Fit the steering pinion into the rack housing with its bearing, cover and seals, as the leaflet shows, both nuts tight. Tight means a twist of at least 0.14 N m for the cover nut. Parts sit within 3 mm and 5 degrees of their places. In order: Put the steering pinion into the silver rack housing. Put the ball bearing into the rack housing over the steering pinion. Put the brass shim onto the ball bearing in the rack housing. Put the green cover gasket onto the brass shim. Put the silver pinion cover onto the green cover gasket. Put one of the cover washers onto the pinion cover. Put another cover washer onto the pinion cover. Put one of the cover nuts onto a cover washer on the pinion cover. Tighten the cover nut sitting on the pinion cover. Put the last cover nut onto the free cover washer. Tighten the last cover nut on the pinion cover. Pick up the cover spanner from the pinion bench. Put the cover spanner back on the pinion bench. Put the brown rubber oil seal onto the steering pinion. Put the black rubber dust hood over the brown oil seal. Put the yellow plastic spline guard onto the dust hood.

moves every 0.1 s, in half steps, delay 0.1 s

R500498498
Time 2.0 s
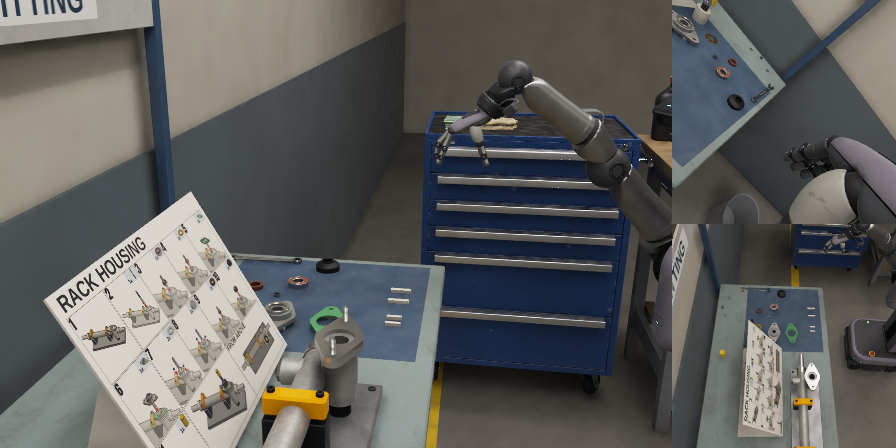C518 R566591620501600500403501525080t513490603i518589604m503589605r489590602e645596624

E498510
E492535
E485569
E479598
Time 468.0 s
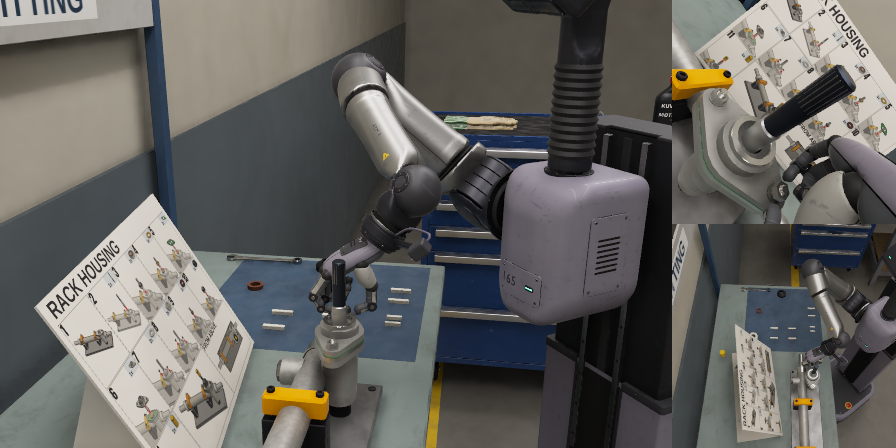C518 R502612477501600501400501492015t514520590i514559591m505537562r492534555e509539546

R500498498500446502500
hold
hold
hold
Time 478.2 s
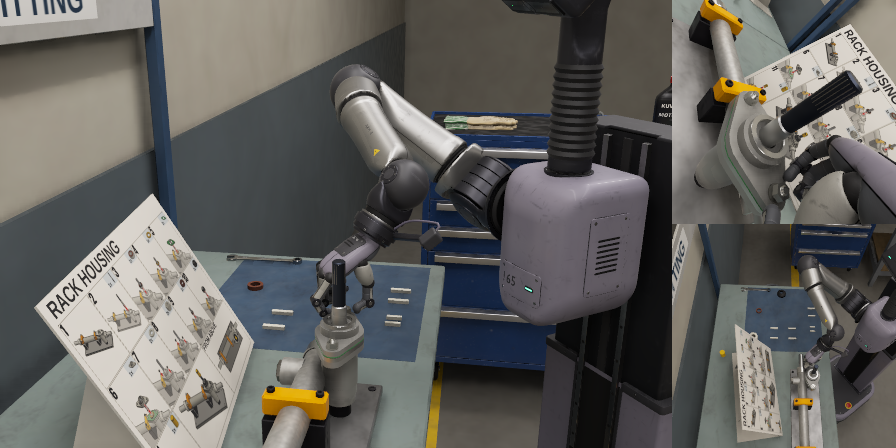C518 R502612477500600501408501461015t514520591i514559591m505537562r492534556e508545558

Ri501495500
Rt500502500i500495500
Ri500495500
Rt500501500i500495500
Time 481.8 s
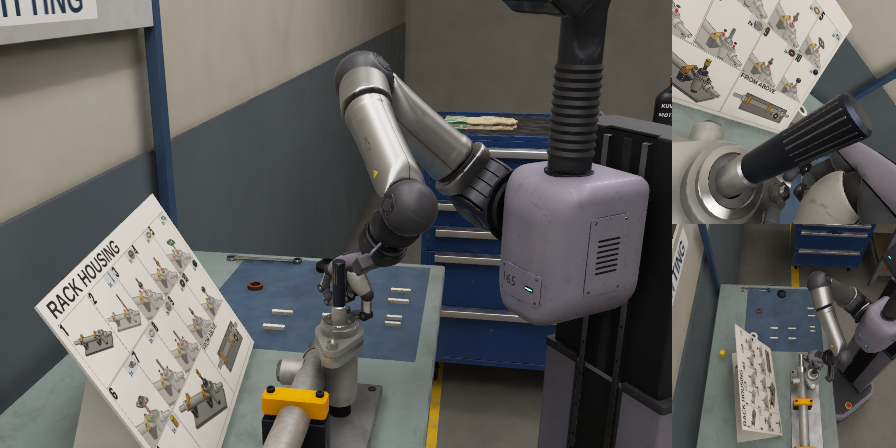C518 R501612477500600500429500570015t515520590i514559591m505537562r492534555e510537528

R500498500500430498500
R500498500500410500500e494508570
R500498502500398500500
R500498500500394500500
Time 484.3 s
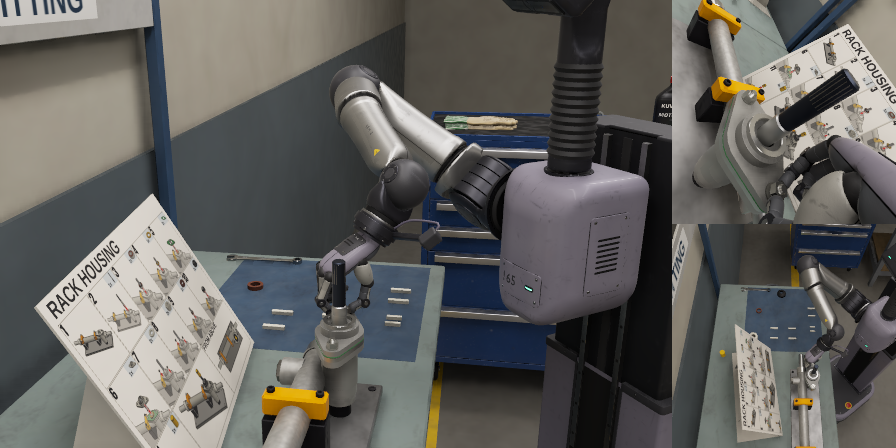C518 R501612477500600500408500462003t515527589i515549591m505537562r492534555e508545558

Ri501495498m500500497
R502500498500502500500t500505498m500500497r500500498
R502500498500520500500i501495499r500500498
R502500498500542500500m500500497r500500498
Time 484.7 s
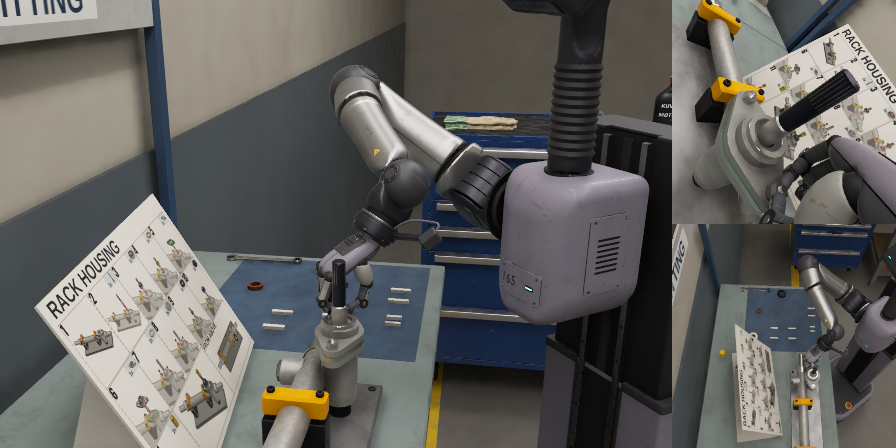C518 R501612477500600500407500463000t515530589i516546590m505537558r492534551e508545558

R502500498502564500500i500494498r500500498e498474434
R502502500502576500500t501505499i500494497m500500498r500500498
R504502500500582500500m500500498r500501498
R506502501500586500500t501506498m500500498
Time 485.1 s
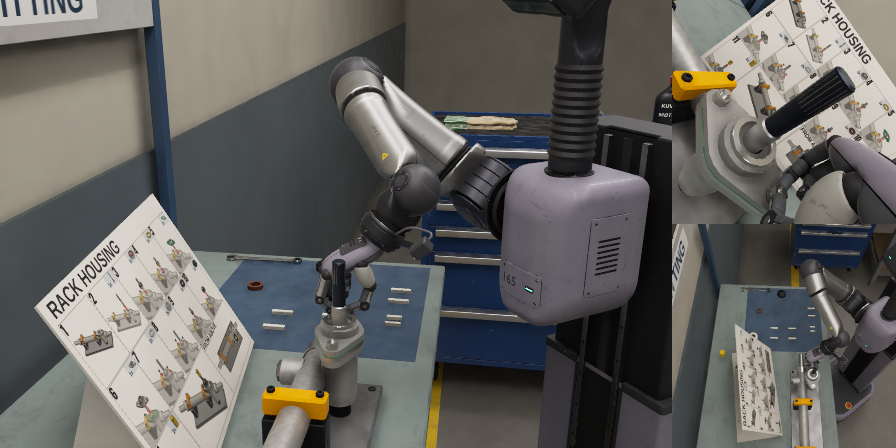C518 R501612477500600501400500502000t514529589i516545591m506537555r492534549e508541548

R506502501500584500500m500500498r500501499e505486426
R506502499500582500500m500501498r500501499
R506502499500574500500
R506500499500564500500
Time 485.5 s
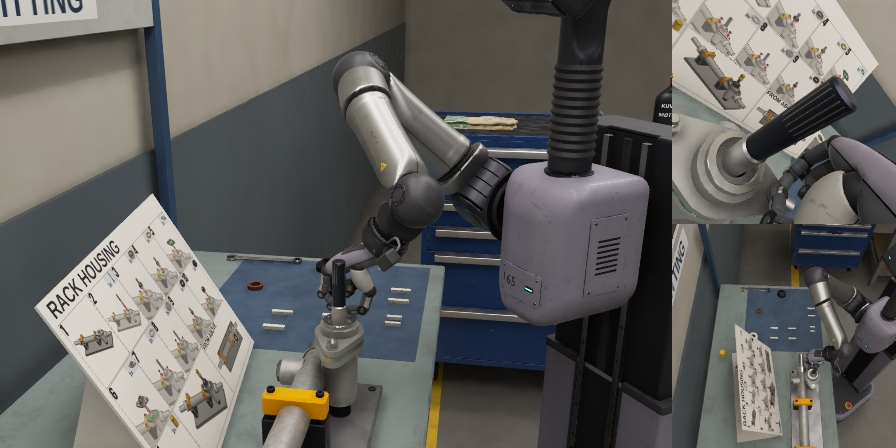C518 R501612477501600500415501552000t514530589i516546591m506538553r492536547e509538535

R504500500500540500500
Rt501504499i501497498m500499501
Rt500501500i500501500m500499502r500499502
R502500498t500498500i500504500m500499503
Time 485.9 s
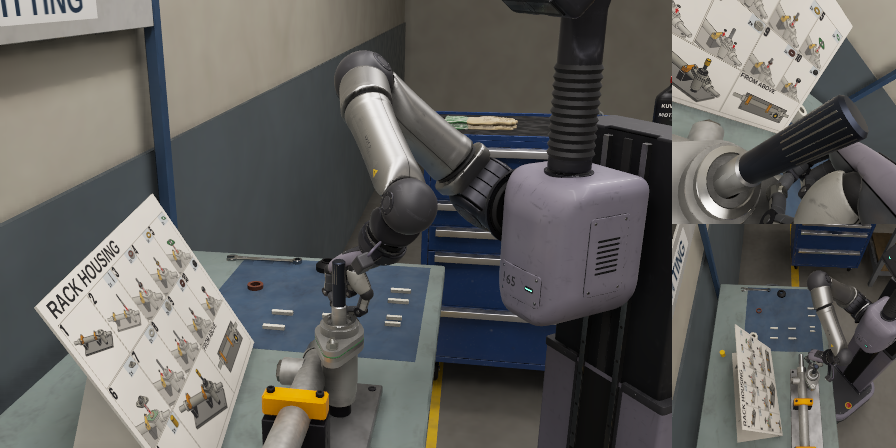C518 R502612478501600500429501571000t515530590i516546591m506538553r492536547e510537529

R502500498t500495500i499506500r500499502
Rt499492501i498509500m500500503r500499503
Rt499493501i498508501m500500504r500499504
Ri499506501m499500505r500499504
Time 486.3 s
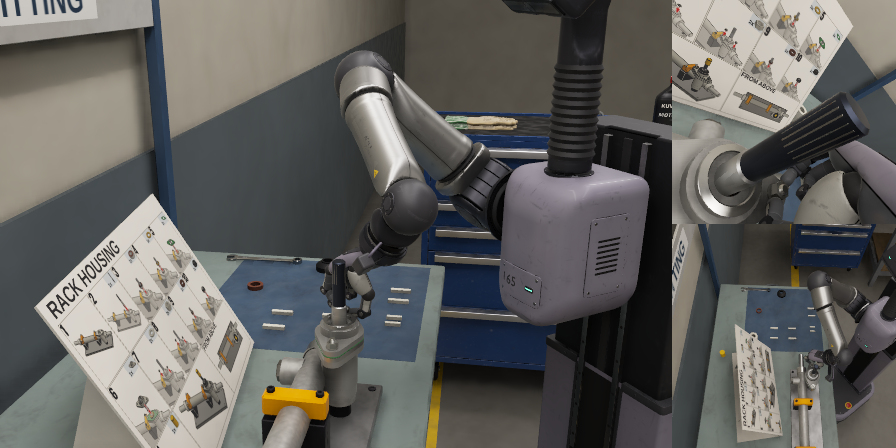C518 R502612478501600500429501570009t514524590i515554591m506537557r492534551e510537529

Rm499499504r500500503
R500498498500496500500t500499500r500500502
R500498500500474500500r500500502
R498498500500444500500m500500501
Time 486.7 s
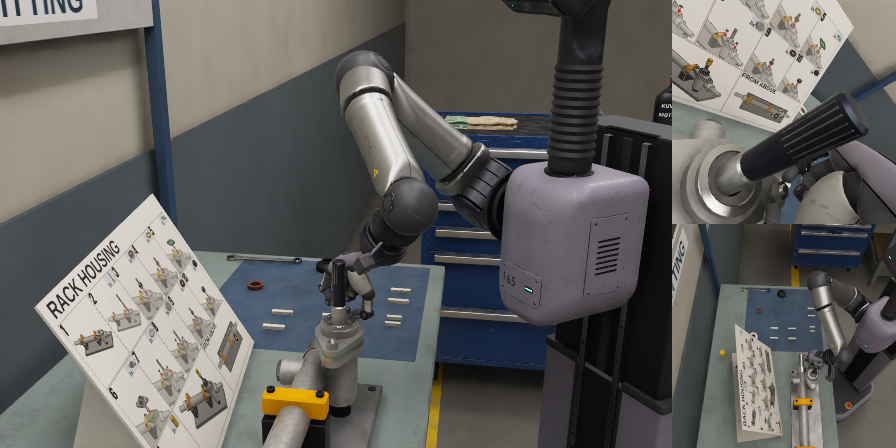C518 R502612477501600500428501569014t514521591i514558592m505536562r492534554e510537529

R500500500500418500500
R500500500500402500500e493508574
R500500500500396500500
R498498498500396502500e489532599
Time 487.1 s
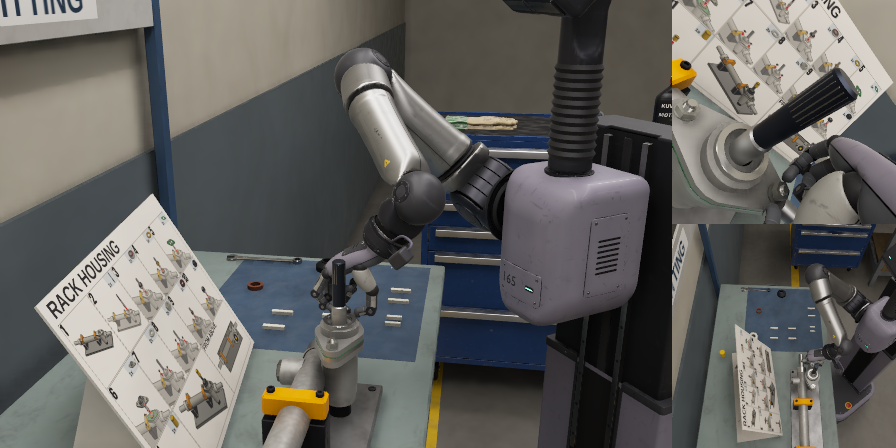C518 R502612477501600501403501524014t514520590i514558592m505536562r492534555e510537537

R498498498500404502500
R500498498500416502500
R500500496500446500500
R503500494500474500500
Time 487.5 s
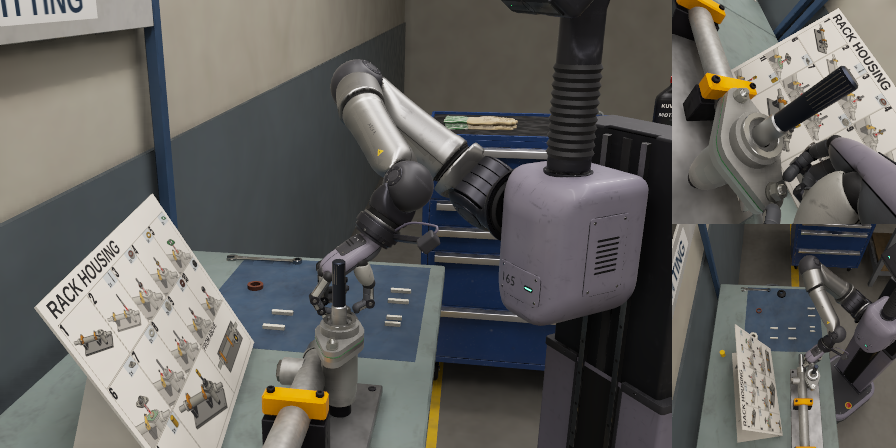C518 R501612477500600501405500467015t514520590i514560592m505536562r492534556e509543555

hold
R505500494
Rt500504500
Rt500505500i500498499
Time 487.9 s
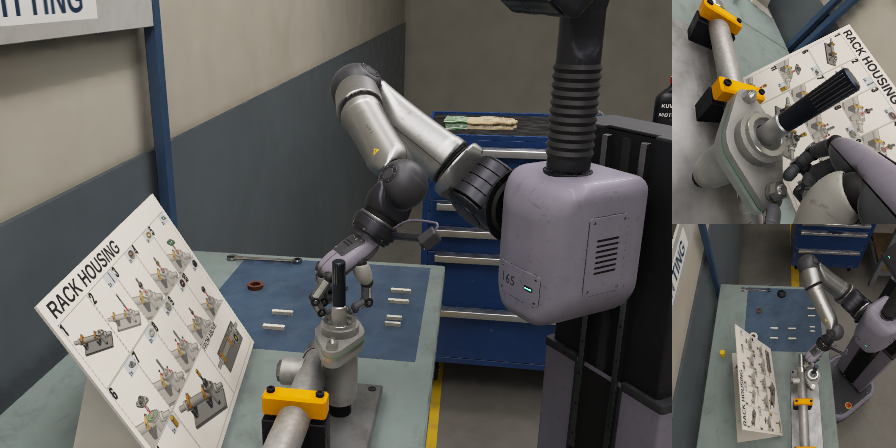C518 R501612477500600501408500461015t514520590i514561592m505536562r492534556e509544558

hold
hold
Ri500499499
hold
Rt500497499i500498499
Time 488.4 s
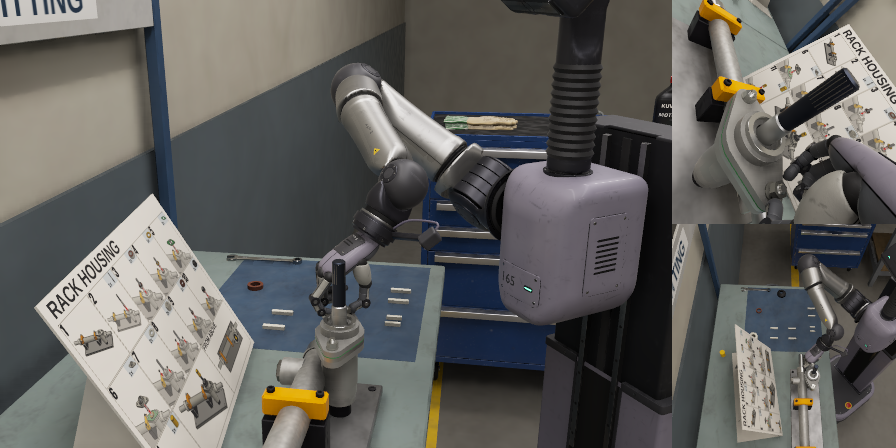C518 R501612477500600500408500461010t514525591i514560592m505536562r492534556e509544558

Rt501500499i501496499m500500498r500500499
Rt501502500i501495500m501500500r499500500
Rm500500501
Ri500496501m500500501
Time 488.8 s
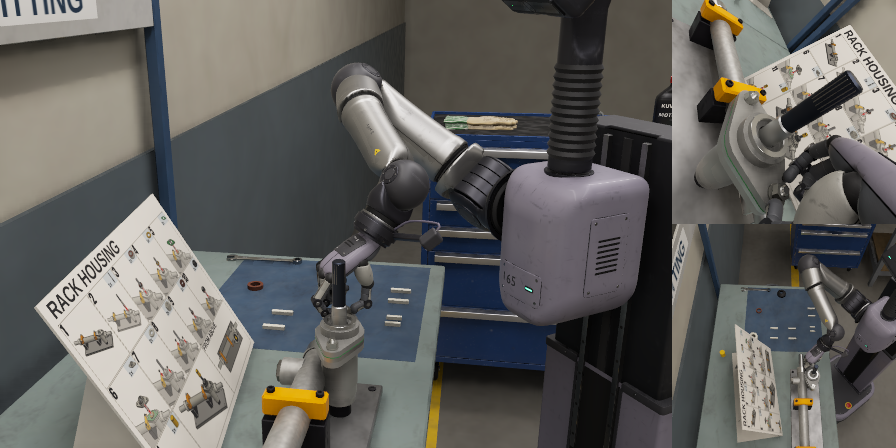C518 R502612477500600501408500461009t515525590i515556591m505536561r492534555e509544558

Ri500496500
Rt500501500i500495500r501500500
Rt500502500i501495500
Rt500502500i501495500
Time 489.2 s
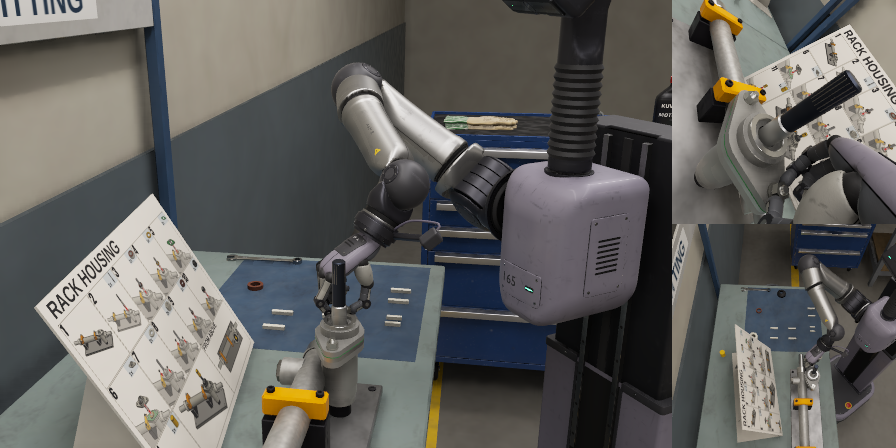C518 R502612477500600501408500461004t515527590i515552591m505536562r491534555e509544558

Rt500503500i501495500
Rt500500499i500498499
Rt500504498i500495498m500500498r500500499
Rt501507497i501493496m500500497r500500497
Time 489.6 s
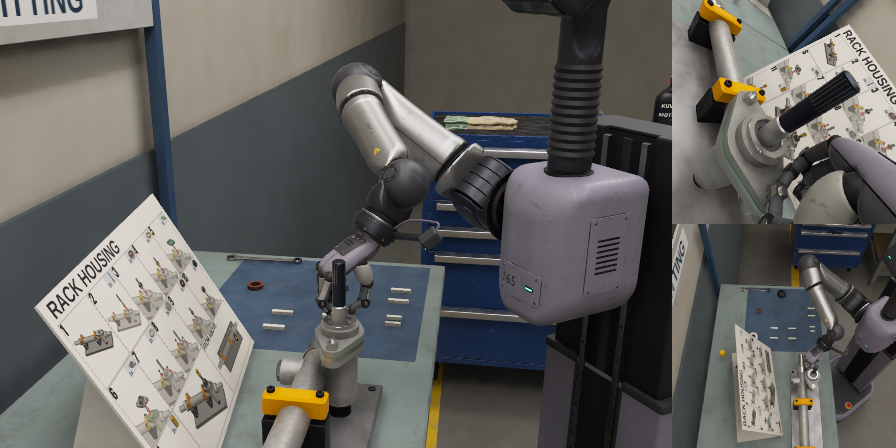C518 R501612477500600501408500462003t515527591i516549592m505537563r492534555e509544558

hold
Rt500506498m500500497
Ri501495498m500500497r500500498
R502500498500504500500r500500498
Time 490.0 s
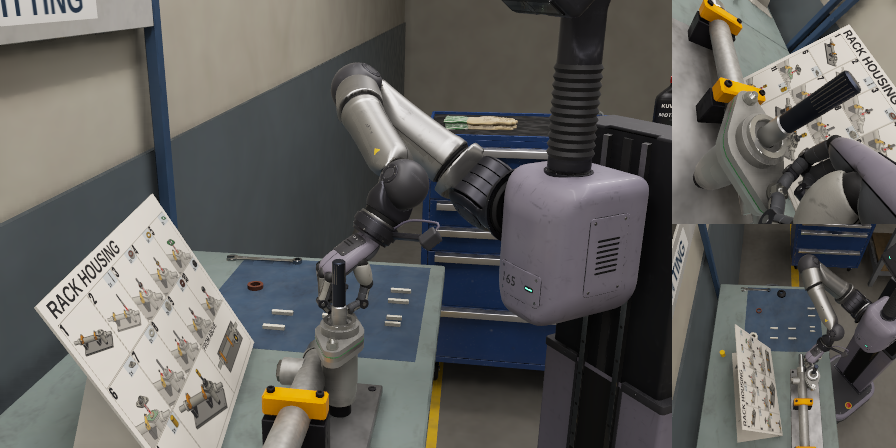C518 R501612477500600501408500462000t515530589i516546590m505537560r492534553e509544558

R502500498500522500500m500500497r500500498
R504502500500542500500i500494497r500500498
R504502500500562500500t501506498m500500498r500500498e500474436
R504500500500574500500m500500498r500500498
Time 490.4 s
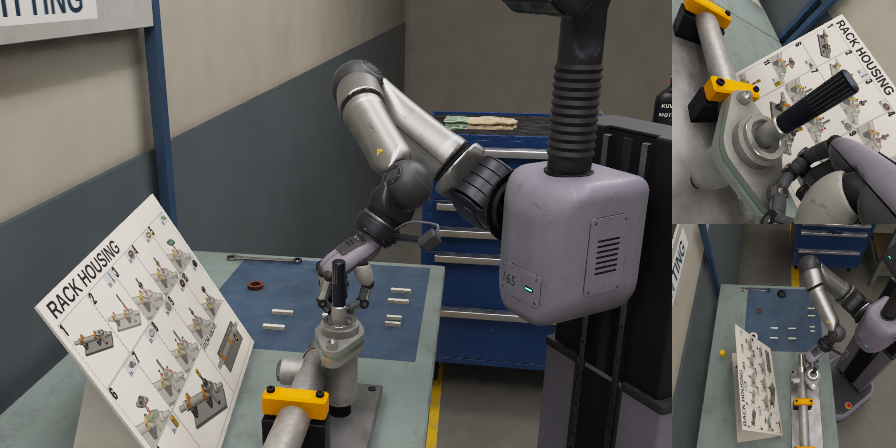C518 R501612477500600500404500473000t514530589i516546591m505537556r492534550e509542554

R504500500500582500500m500500498r500501498
R504498498502586500500m500500498e505480418
R504498498502586500500m500501498
R504500498500582500500r499501499
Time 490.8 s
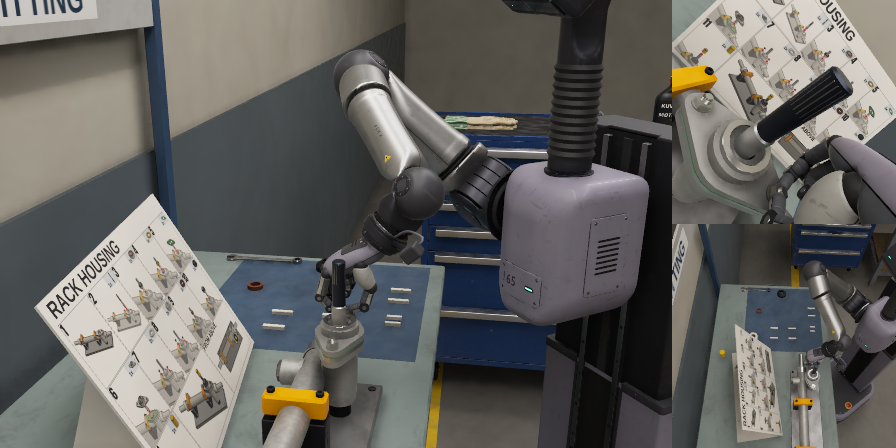C518 R501612477501600500402501522000t514530590i516546591m506537554r492535548e510537541

R504500498500574500500e503498444
R502500496500564500500
R502498496500542500500
Rt501504498i501496498
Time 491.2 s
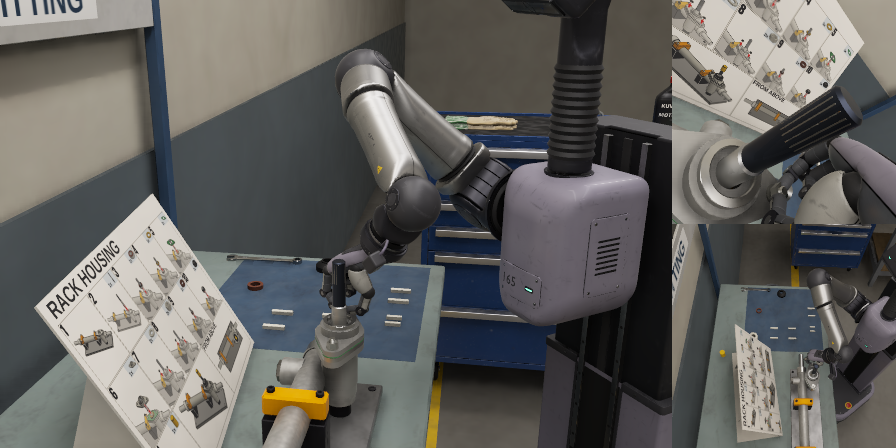C518 R501612477501600500424501565000t514530590i516546591m506538553r491536547e511537530

Rt500501499i500498499
Rt500499500i500501500
Rt500498500i500502500
Rt500496500i499504500
Rt500495500i499504500
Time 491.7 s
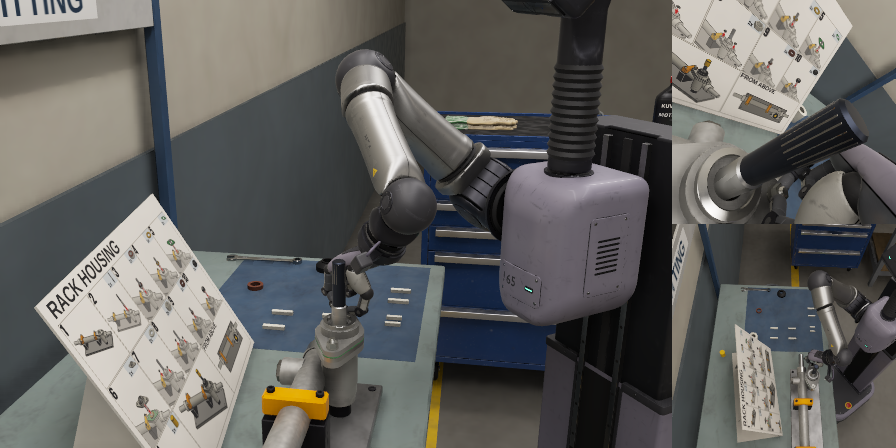C518 R501611477501600500430501571001t513529590i516547591m506538553r491536547e511537528

R502500500t500491502i499510500m500499504r500499504
Rt501493501i499509500m500498506r501498505
Rt501496500m500498506r501498506
Rm500500505r500499505
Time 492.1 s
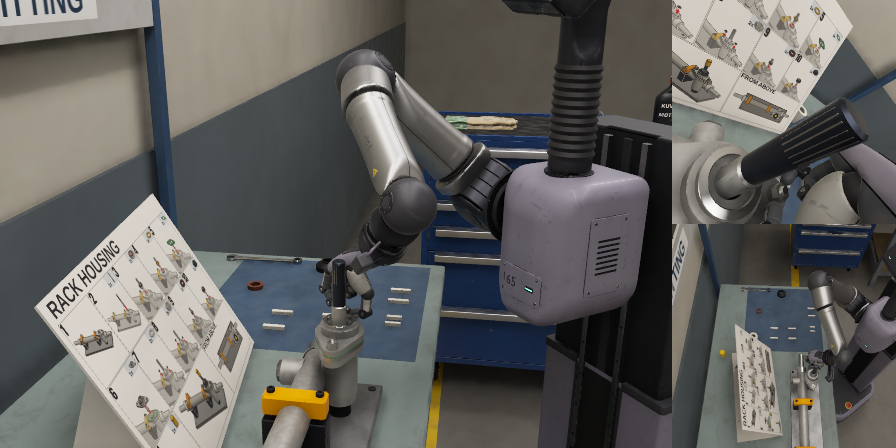C518 R502612477501600500429501571012t513521591i514556591m506537556r491534550e511537528

R500498500500496500500m500500504
R500498500500472500500e497502516
R500498500500444500500
R500500500500418500500e493504558
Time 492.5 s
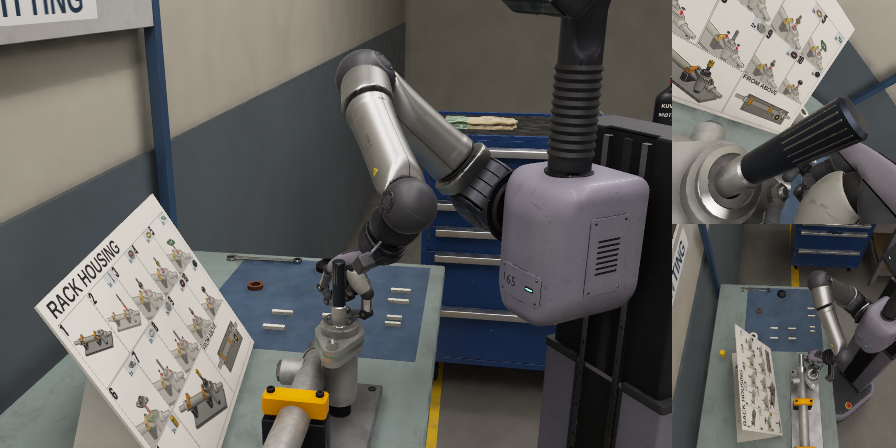C518 R501611477501600500426501567014t514520590i514559591m506536562r491533555e511537529

R500500500500402502500
R500500500500396502500e490522591
R500500500500396500500
R500500498500404500500
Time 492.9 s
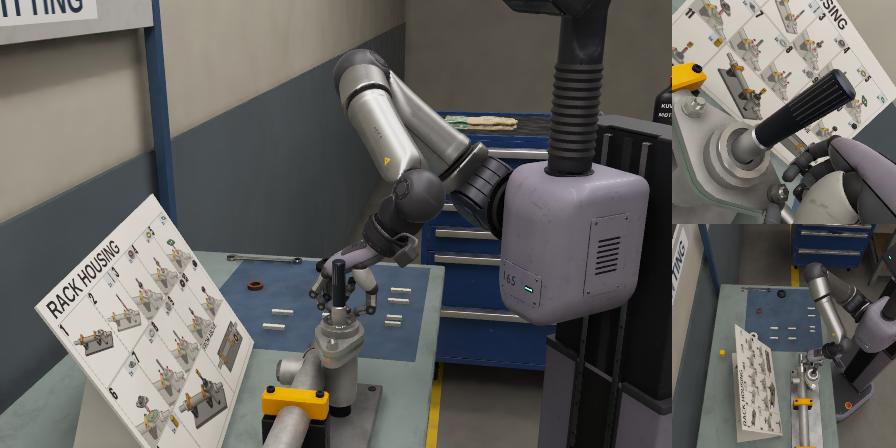C518 R501612477501600501401501516014t514520590i514559591m506536562r491533555e510538542

R498500498500416500500
R500500498500446502500
R500500498
hold
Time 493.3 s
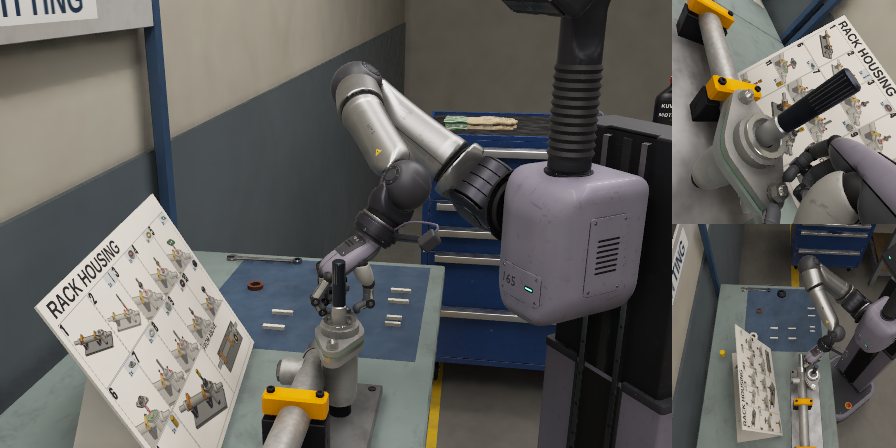C518 R501612477500600501407500464014t514520590i514559591m506536562r491533555e509544557

R500498496500498500500
hold
hold
R502500500
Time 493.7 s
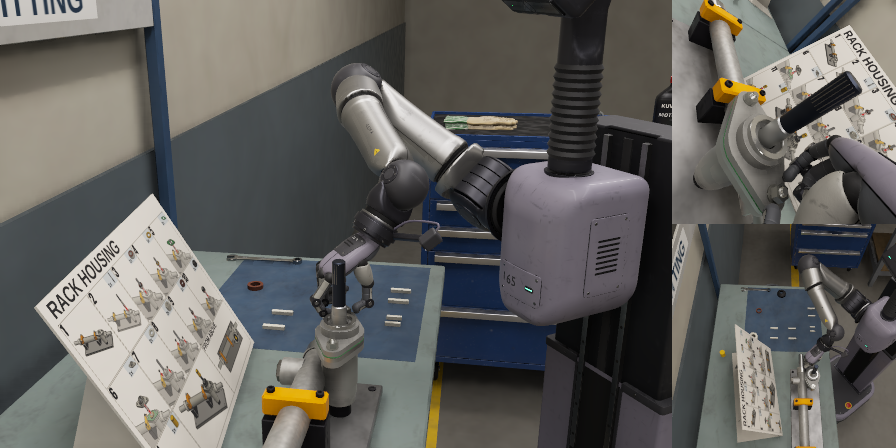C518 R501612476500600501408500461014t514520590i514559591m506536562r491533555e509545558

Rt500504500i500496500
Rt500505500
Ri500495500
Ri500495500
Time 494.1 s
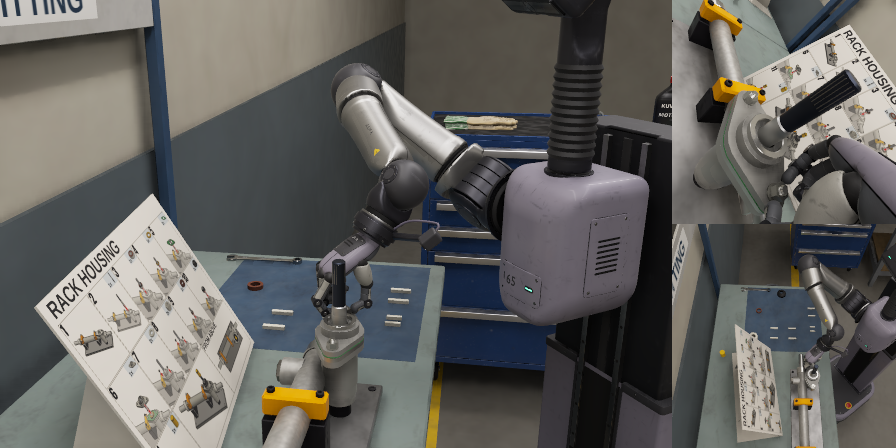C518 R501612477500600501408500461009t514524590i514555591m506536562r491533555e509545558

Ri500495500
Rt500502500i500495500
Rt500502500i500495500
Rt500503500i500495500
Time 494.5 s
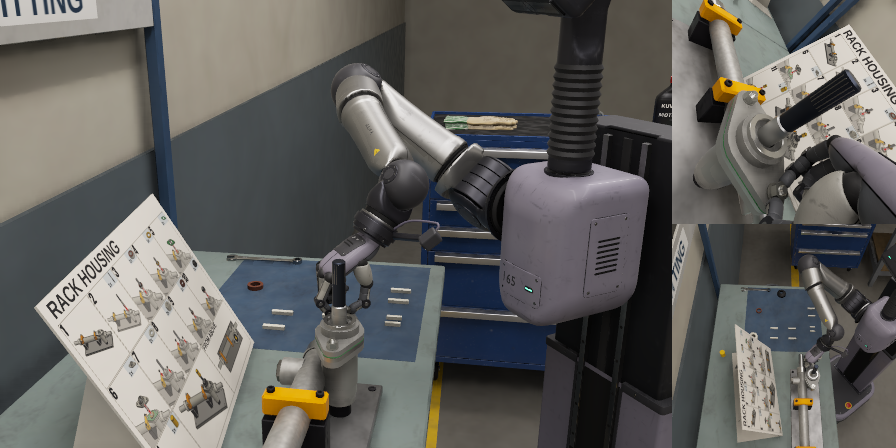C518 R501612477500600501408500461004t514526590i515550592m506536562r491533555e509545558

Rt500503500i500495500
R502500498t500501499i500498499
R502502498500504500500t501505498i501495497m499500498r500501499
R502502498500522500500t501508496i501492495r500500497
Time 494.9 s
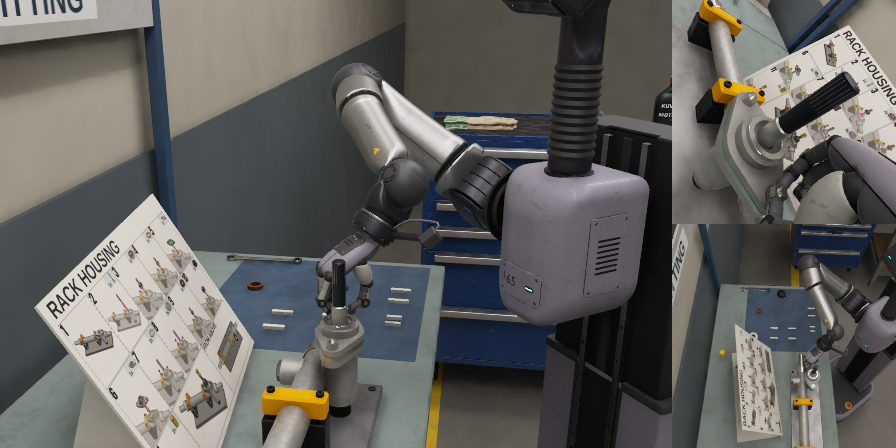C518 R501612476500600501408500462003t514526590i515548592m506536562r491534555e509544558

R504500498500542500500t501507497m500500497e496482455
R504502498502562500500m500500497r500500498
R504500498500574500500t501505499i501495498r500500498
R504502500500582500500m500500497r500500498
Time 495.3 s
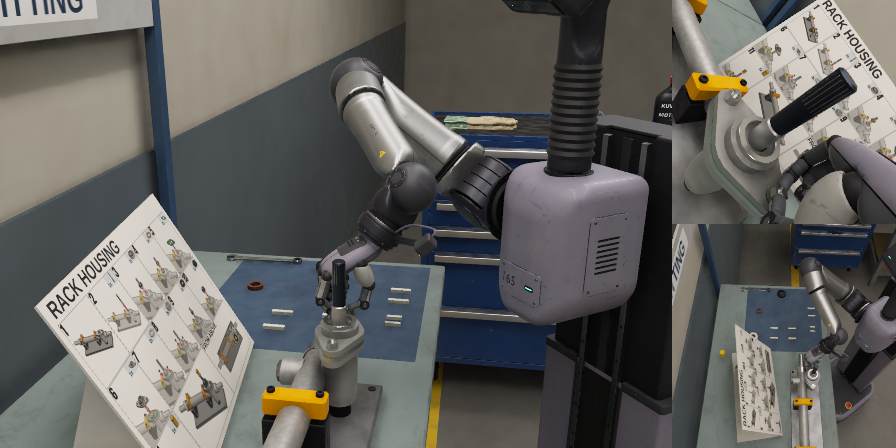C518 R501612477500600501401500489000t514529589i516545591m506537559r491534552e509542551

R504502500500586500500r500500498e505482420
R506502501500586500500t501506498i501494497m500500497r500501498
R506502499500582500500r500501498
R506502499500574500500m500500498r500501498e501500442
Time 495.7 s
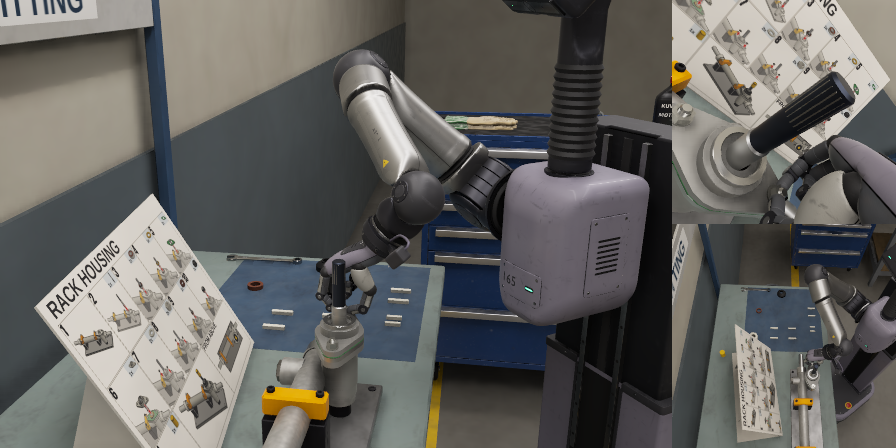C518 R501612477501600500409501541000t515529590i516545591m506537556r491534549e510537537

R506502499502564500500m500500498r500501498
R504502498502542500500m500500498
Ri501494497r500501499
R504502498t500502499i500498499m499500501r500500501
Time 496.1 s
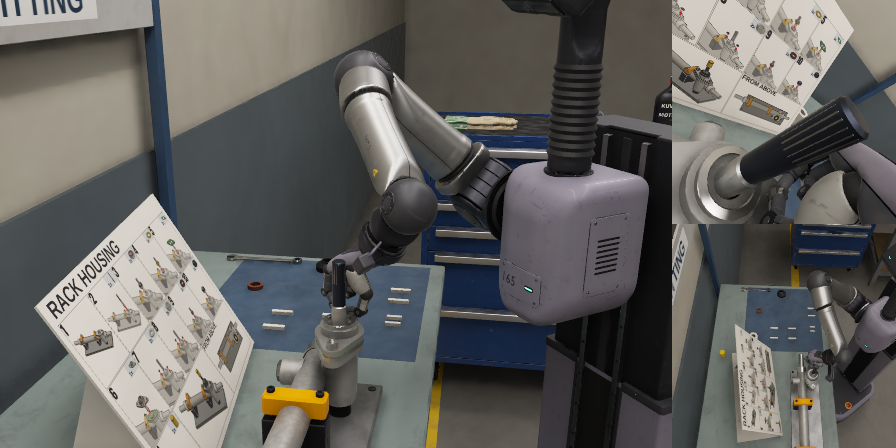C518 R501612478501600500429500570000t515529590i516545591m506537554r491536547e510537529

Rt500496501i499507500m499500505r500498505
Rt499492501i498513500m499499507r500499505
R502502498t500492502m500499506r500499505
Rt500495500r500500505
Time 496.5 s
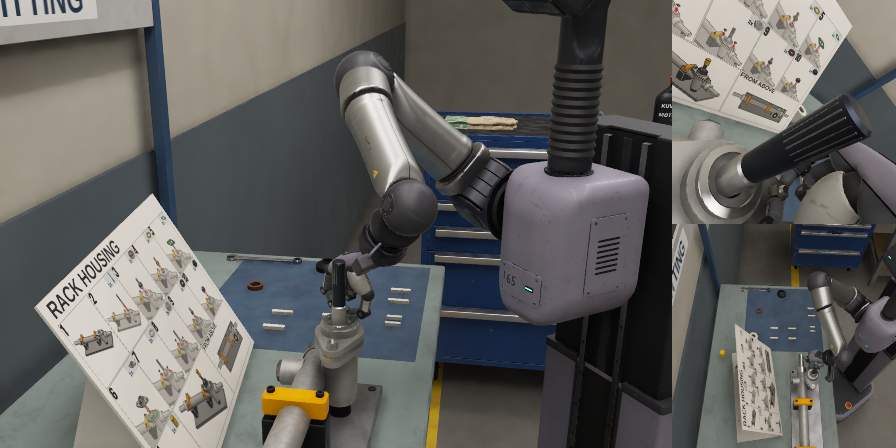C518 R502612477501600500429500571009t514524590i515554591m505537560r491534552e510537528

Rm500500502
Rt500499500
R500500500500496500500
R500500500500472500500
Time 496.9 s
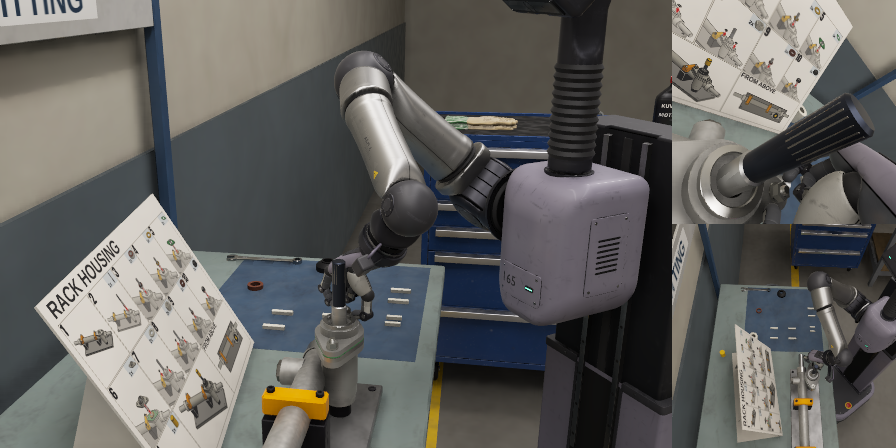C518 R502612477501600500429500571014t514520590i514558591m505536562r491534556e510537528

R500498500500444500500e497502538
R500500500500418500500
R500500500500402500500
R500498500500396500500e492520594
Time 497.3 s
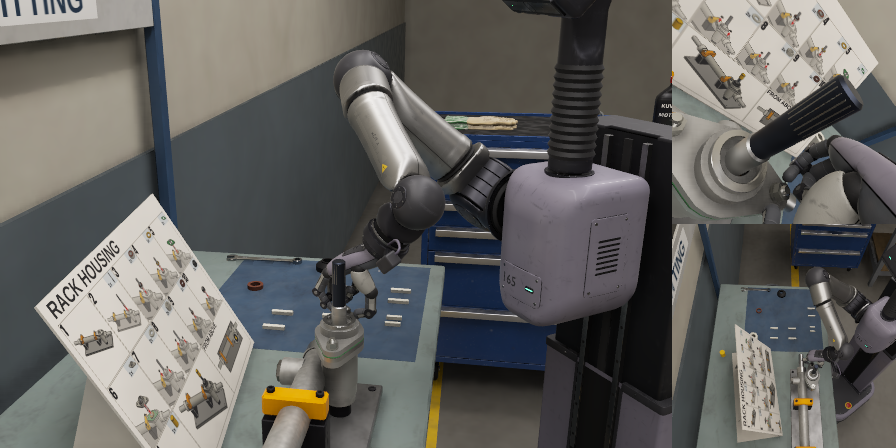C518 R502612477501600501408501540014t514520590i514559591m505536562r491534556e510537534

R498498500500396500500
R498498500500404500500
R498498500500416500500
R500496498500446502500
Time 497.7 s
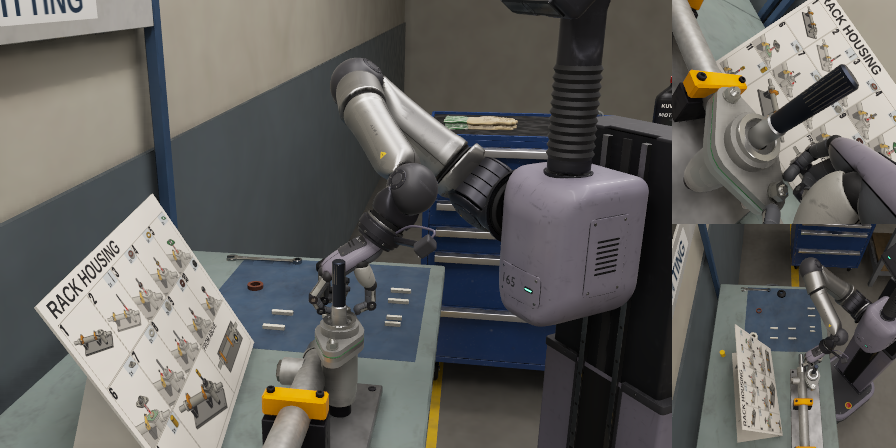C518 R501612477501600501402501478015t514520590i514560592m505536562r491534556e509542551

R502498496500474502500i500499500
hold
hold
hold
